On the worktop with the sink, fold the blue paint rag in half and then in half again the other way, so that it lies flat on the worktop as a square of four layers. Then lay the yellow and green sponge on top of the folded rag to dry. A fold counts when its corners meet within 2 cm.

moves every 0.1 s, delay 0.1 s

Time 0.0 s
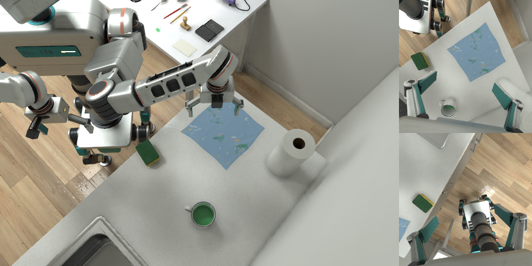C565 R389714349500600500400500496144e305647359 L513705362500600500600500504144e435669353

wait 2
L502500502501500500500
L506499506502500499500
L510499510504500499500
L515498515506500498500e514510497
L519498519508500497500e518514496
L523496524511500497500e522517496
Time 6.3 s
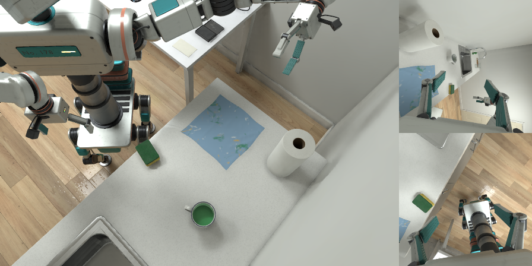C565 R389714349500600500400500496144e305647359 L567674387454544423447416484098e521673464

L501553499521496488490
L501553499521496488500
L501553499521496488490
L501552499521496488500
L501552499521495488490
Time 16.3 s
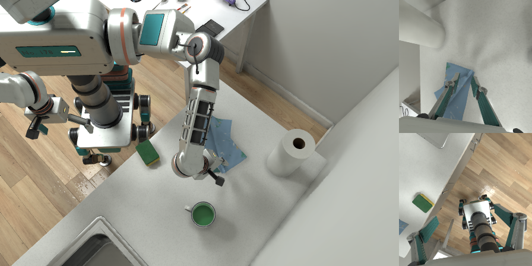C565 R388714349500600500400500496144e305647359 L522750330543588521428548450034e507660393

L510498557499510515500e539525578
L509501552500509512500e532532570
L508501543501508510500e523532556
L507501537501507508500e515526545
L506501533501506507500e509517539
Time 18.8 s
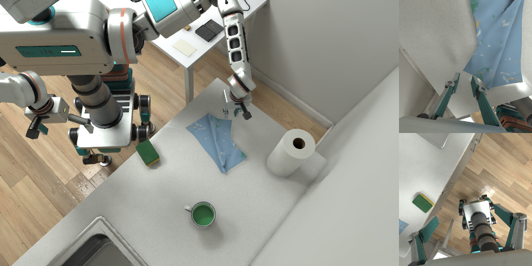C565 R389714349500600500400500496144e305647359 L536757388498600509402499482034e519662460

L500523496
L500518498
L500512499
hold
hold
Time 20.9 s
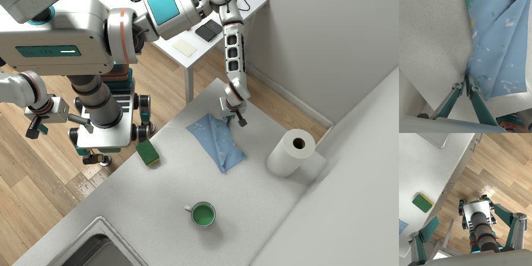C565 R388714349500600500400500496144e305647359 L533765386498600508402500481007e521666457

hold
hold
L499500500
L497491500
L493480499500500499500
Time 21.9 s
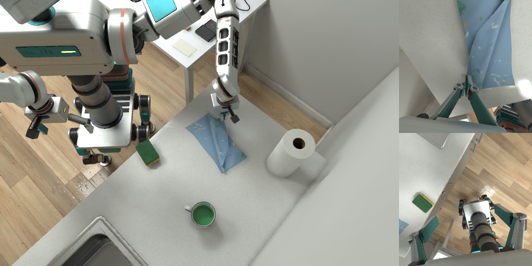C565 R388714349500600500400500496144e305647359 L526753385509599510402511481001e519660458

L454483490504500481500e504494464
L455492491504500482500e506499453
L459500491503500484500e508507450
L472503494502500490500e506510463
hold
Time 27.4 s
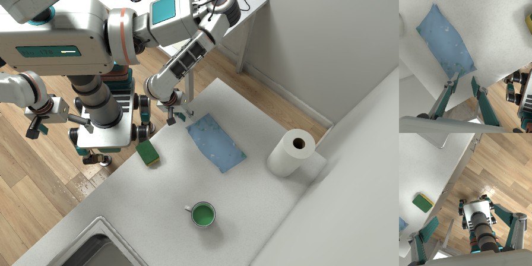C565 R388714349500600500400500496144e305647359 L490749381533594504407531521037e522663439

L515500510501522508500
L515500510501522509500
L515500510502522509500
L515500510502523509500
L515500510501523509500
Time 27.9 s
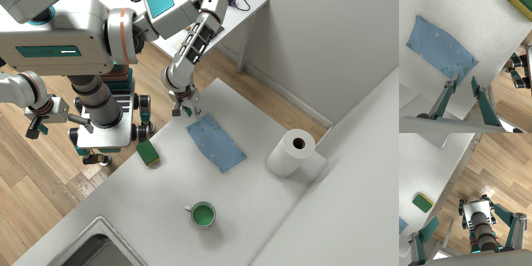C565 R388714349500600500400500496144e305647359 L497749385520598498416519550037e518658458

L515499510501522509500
L514499509501521509500
L513500508501519508500
L510500507501515506500
L506500504501510503500
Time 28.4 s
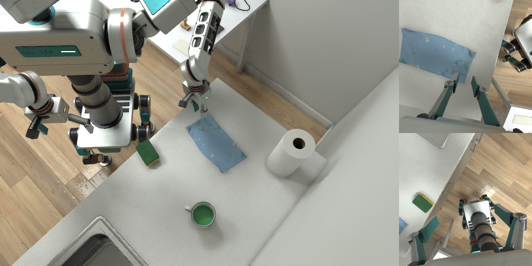C565 R388714349500600500400500496144e305647359 L503749388506600495434508574037e513656470

hold
hold
hold
hold
L497507497500500500503
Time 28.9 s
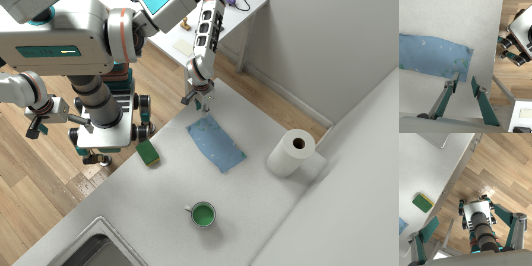C565 R388714349500600500400500496144e305647359 L504749389503600496440505580037e512655471

L494515494500500500505
L491525490
L489530488
L490530489
L493527492
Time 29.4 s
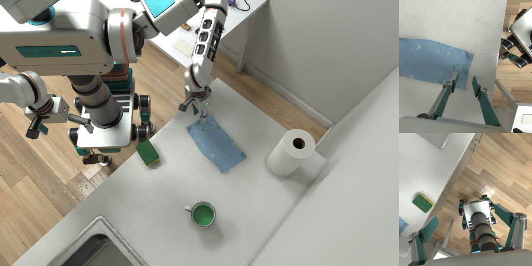C565 R389714349500600500400500496144e305647359 L501758386503600496440505580042e517660464

L496523495
L498518498
L499512499
hold
hold
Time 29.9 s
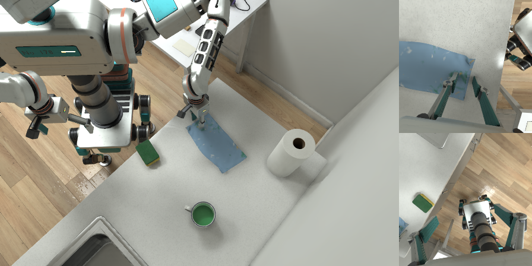C565 R388714349500600500400500496144e305647359 L500764385503600496440505580042e519663461

hold
L500503500
hold
L501503499499500500492
L502502497
L503502496500500500484
L505502494
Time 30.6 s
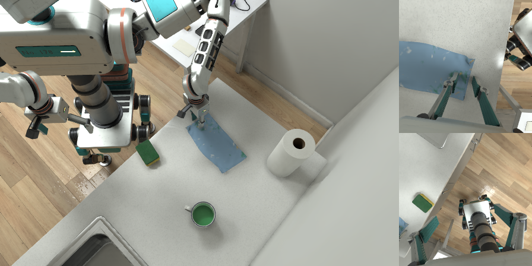C565 R388714349500600500400500496144e305647359 L500764385503600496440505580034e519663460

L505502494500500500490
L504502495499500500490
L504502495499500500494
L504502495
L504502495500500500494
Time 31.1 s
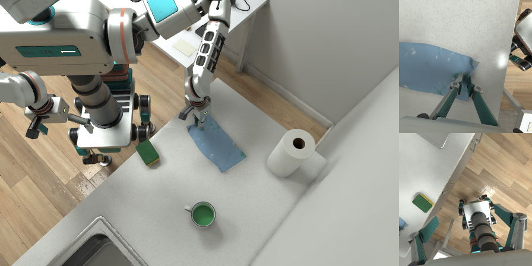C565 R388714349500600500400500496144e305647359 L501765382503600496440505580015e520664459

hold
hold
hold
L501502499500500500495
hold
hold
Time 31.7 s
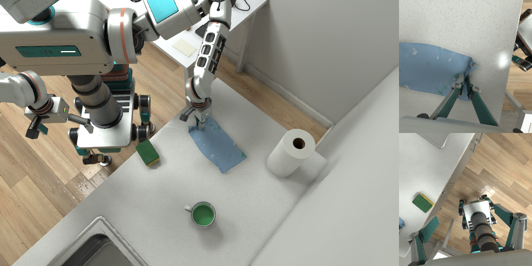C565 R388714349500600500400500496144e305647359 L502765381503600496440505580009e520665458

hold
hold
hold
L502491498502500501490
L504480495504500503500e501501498
L508466490506500504500e502501494
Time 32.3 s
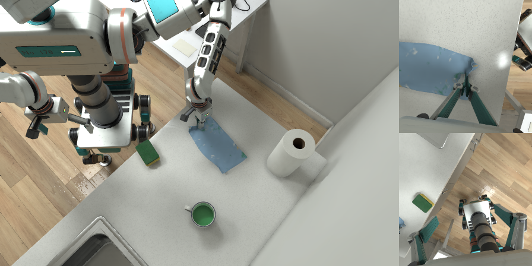C565 R388714349500600500400500496144e305647359 L503764381503600496440505580003e520665458

L511458485508500506500
L515456479509500507500
L519458474510500508500
L522464469510500508500
L525470466510500508500e509514453
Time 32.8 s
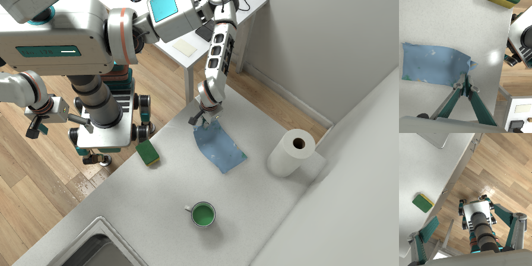C565 R388714349500600500400500496144e305647359 L509747373494600508440490580003e522666452

L524480468509500507500e507514453
L523488471508500506500
L521494473507500505500
L521499472506500505500e489481452
L522503470506500505500
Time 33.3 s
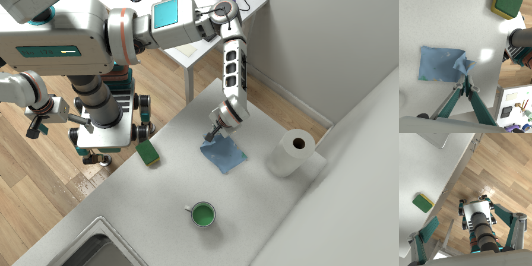C565 R389714349500600500400500496144e305647359 L518740361485597521442474577003e524668433

L518505475504500504500
L511504484502500502500
hold
hold
hold
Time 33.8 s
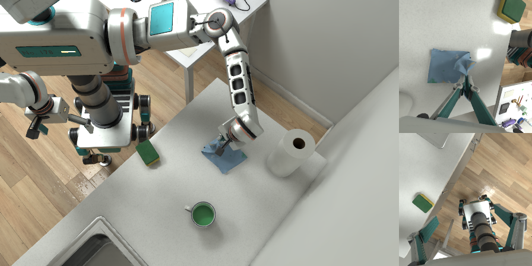C565 R388714349500600500400500496144e305647359 L524741353481595525443468576003e519663417

hold
L500501500
hold
hold
L505506494501500501500
L510512487502500502500
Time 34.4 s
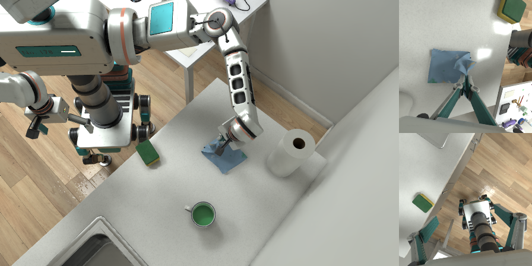C565 R388714349500600500400500496144e305647359 L523741353481595525443468576003e519663417

L516521480503500502500
L519528475504500503500
L519531475504500503500
L517532478505500504500
L514530482505500504500
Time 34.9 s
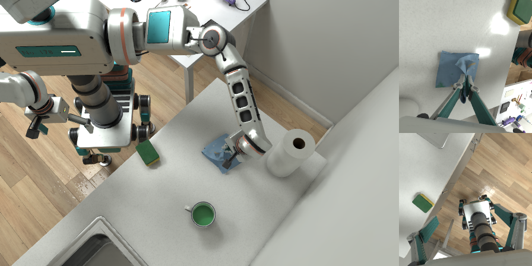C565 R388714349500600500400500496144e305647359 L530751345477592531445461574003e513669397

L512527485505500504500
L509524487503500503500
L507520490e483522468
L505513493e486512478
hold
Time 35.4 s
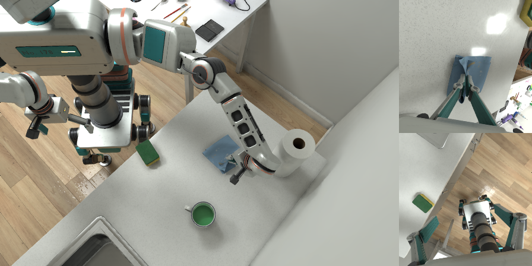C565 R389714349500600500400500496144e305647359 L534760339472589536447454571003e507680383

hold
hold
hold
hold
L500499500500500500514
hold
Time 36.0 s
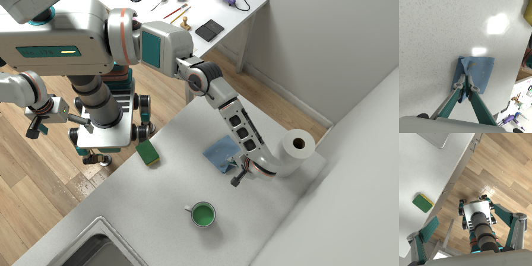C565 R388714349500600500400500496144e305647359 L535762338473589536447455571003e505681380

L501497499499500499500
L502495497497500498506
L505491493495500496500
L507487490493500494507
L507480488492500493500
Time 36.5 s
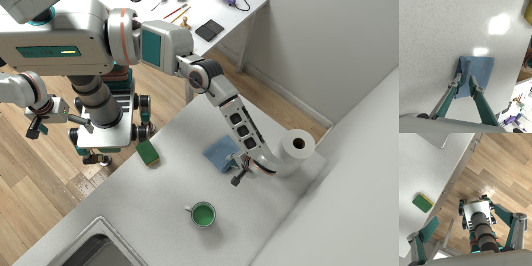C565 R388714349500600500400500496144e305647359 L536760337474591533446458573023e506678382

L505475489491499493507
L497472491492495493500
L486474495493490493506
L472480499495485493500
L461487504497481494506
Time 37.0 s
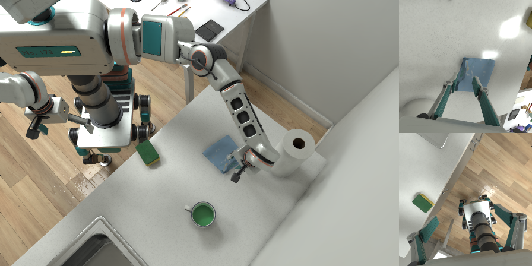C565 R389714349500600500400500496144e305647359 L535750333483596521437473573044e509663393

L454493507499478495500
L453496508499478496500
L465498507500483498500
hold
hold
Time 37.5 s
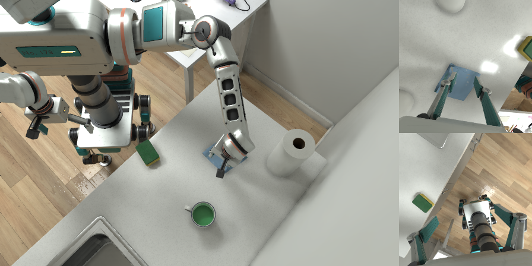C565 R388714349500600500400500496144e305647359 L519747335485598514419480555050e510656404

hold
hold
hold
L490499502500496499503
L480499504499491498509
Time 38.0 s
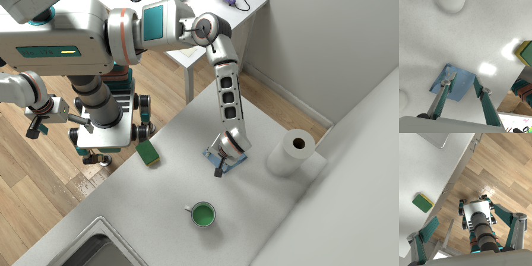C565 R388714349500600500400500496144e305647359 L517747336484598514417479552050e510655405

L466498507499485497500
L456497509499480496506
L450497510499477496500
L447497510500476496506
L447498510500475496500
